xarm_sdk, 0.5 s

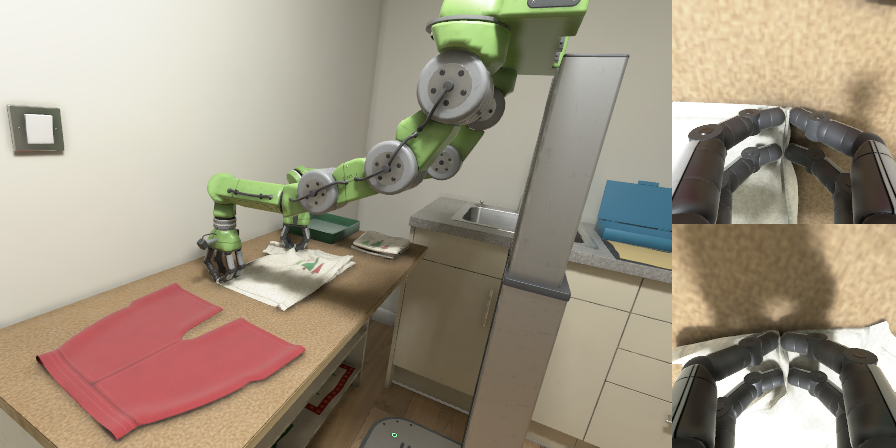R 618 -151 11, 0 0 -100, -90 -44 0, 0, tips 18 -10 141, 18 5 138, -18 9 140, -18 -7 139. L 627 187 12, 0 0 -100, 100 -1 0, 2, tips 19 11 141, 18 -7 140, -18 -9 140, -18 8 140. Base. Camera -44 867 466, 43 -86 -28, -88 -47 10
right.set_servo_cartesian([618.1, -150.8, 11.1, -179.9, 0.0, -63.7])
right.set_gripper_position(0)
right.move_thumb(18.3, -10.5, 141.2)
right.move_index(18.4, 5.0, 138.4)
right.move_middle(-18.4, 9.0, 139.8)
right.move_ring(-18.4, -6.8, 139.3)
left.set_servo_cartesian([626.7, 187.0, 12.3, -179.8, 0.0, 89.6])
left.set_gripper_position(12)
left.move_thumb(18.5, 10.7, 141.5)
left.move_index(18.4, -7.1, 139.8)
left.move_middle(-18.4, -8.7, 140.4)
left.move_ring(-18.4, 7.9, 140.5)
base.move(0.0, 0.0, 0.0)

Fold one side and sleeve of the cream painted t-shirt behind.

right.set_servo_cartesian([617.7, -151.6, 6.3, -179.8, 0.0, -63.7])
right.set_gripper_position(156)
right.move_thumb(18.2, -18.9, 146.8)
right.move_index(18.4, 16.3, 147.0)
right.move_middle(-18.4, 16.5, 146.3)
right.move_ring(-18.4, -15.7, 147.0)
left.set_servo_cartesian([621.0, 187.6, 8.6, -180.1, 0.0, 89.6])
left.set_gripper_position(0)
left.move_thumb(18.6, -6.8, 135.2)
left.move_index(18.4, 16.0, 129.6)
left.move_middle(-18.4, 15.9, 129.2)
left.move_ring(-18.4, -16.1, 129.3)
base.move(0.1, 0.1, 0.0)
